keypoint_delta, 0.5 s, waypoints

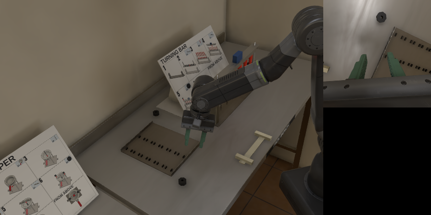R 44 835 901, -18 98 -7, -97 -17 15, 42. Base. Camera 962, -5 59 80, 100 9 0

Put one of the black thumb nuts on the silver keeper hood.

R427570412541494545544515487 B500500500
